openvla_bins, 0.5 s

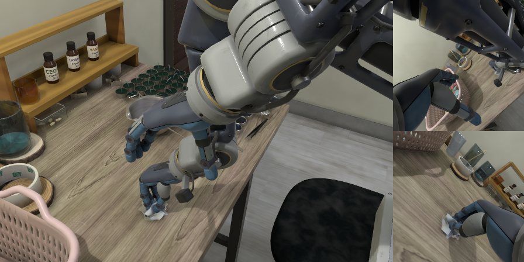R -85 152 755, -10 85 51, -89 -30 34, 0, tips 13 35 104, 18 46 106, 3 45 105, -10 40 102. L -27 36 474, -5 81 58, 89 30 -34, 81, tips 13 10 103, 18 -89 104, 3 -89 105, -11 -90 102. Camera 584, 5 -81 -59

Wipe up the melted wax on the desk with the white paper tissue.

118 132 122 128 128 128 1 128 128 128 128 128 128 128 128 128 128 128 128 128 128 128 128 128 128 255 128 128 128 128 128 128 128 128 128 128 128 128
